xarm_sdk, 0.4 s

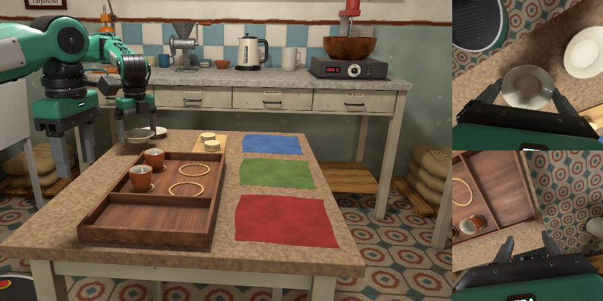R 592 -8 140, 0 0 -100, 18 -98 0, 60. L 401 419 47, 0 0 -100, 34 94 0, 103. Base. Camera 1058 -435 373, -37 87 -34, 92 39 1
right.set_servo_cartesian([592.5, -7.6, 140.4, -179.9, -0.1, 10.1])
right.set_gripper_position(465)
left.set_servo_cartesian([401.1, 418.9, 47.1, -180.0, 0.0, 159.9])
left.set_gripper_position(798)
base.move(0.0, 0.0, 0.0)

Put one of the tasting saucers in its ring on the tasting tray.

right.set_servo_cartesian([592.3, -7.8, 140.5, -179.9, -0.2, 10.1])
left.set_servo_cartesian([424.9, 401.3, 105.0, -180.0, -0.1, 159.9])
left.set_gripper_position(760)
